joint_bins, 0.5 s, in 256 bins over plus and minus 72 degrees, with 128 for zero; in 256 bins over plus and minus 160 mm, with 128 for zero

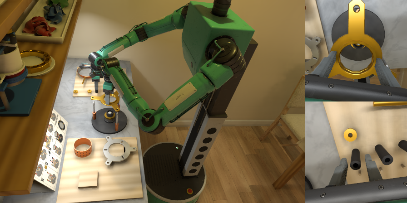R joints 46 35 -68 75 57 -76 37, 621 -266 64, 0 0 -100, 0 -100 0, 36. L joints 46 14 -62 94 47 -104 49, 538 10 200, 0 0 -100, -27 -96 0, 79. Torso joints 901. Base. Camera 562 965 1015, -21 -73 -65, -98 15 14

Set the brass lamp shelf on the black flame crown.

128 128 128 128 128 128 128 84 126 126 126 125 126 131 128 160 128 128 128 128
